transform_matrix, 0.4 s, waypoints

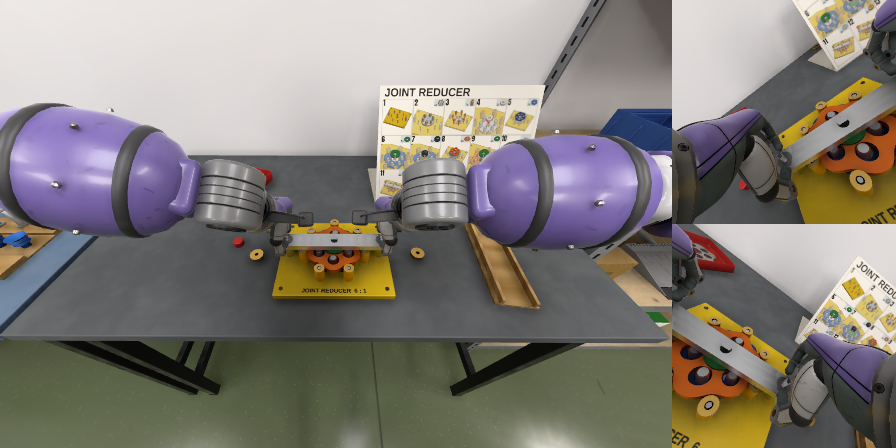R 488 -95 63, -1 0 -100, 100 0 -1, 16, tips 17 25 107, 17 69 108, 6 44 73, -10 41 65. L 489 104 62, 0 0 -100, -100 0 0, 16, tips 17 -25 107, 17 -69 108, 6 -43 74, -10 -40 65. Base. Head 0 45. Camera 182 0 417, 71 0 -71, 0 -100 0
right matrix: 0.004 1.000 -0.005 0.488 1.000 -0.004 0.005 -0.095 0.005 -0.005 -1.000 0.063; gripper: 0.016; thumb: 0.017 0.025 0.107; index: 0.017 0.069 0.108; middle: 0.006 0.044 0.073; ring: -0.010 0.041 0.065
left matrix: -0.003 -1.000 0.000 0.489 -1.000 0.003 0.002 0.104 -0.002 0.000 -1.000 0.062; gripper: 0.016; thumb: 0.017 -0.025 0.107; index: 0.017 -0.069 0.108; middle: 0.006 -0.043 0.074; ring: -0.010 -0.040 0.065
base: 0.000 0.000 0.000
head: -0.001 0.785

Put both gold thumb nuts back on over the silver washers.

right matrix: 0.004 1.000 0.002 0.487 1.000 -0.004 -0.003 -0.095 -0.003 0.002 -1.000 0.067; gripper: 0.017; middle: 0.006 0.044 0.074; ring: -0.010 0.040 0.066
left matrix: -0.008 -1.000 -0.003 0.489 -1.000 0.008 -0.002 0.104 0.002 0.003 -1.000 0.066; gripper: 0.017; thumb: 0.017 -0.026 0.107
head: 0.001 0.784
